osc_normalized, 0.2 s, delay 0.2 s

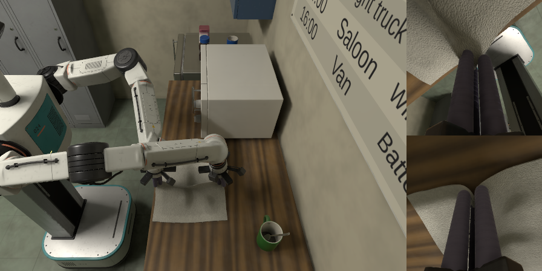R 812 -130 920, 17 4 -98, 49 -87 5, 9. L 542 -130 921, -7 3 -100, -49 -87 1, 9. Camera 725 -676 1842, 1 66 -75, 100 -1 0

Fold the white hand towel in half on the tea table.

[0.001, 0.220, 0.205, 0.167, -0.025, -0.002, 0.92, 0.000, 0.224, 0.202, 0.096, -0.008, 0.003, 0.92]
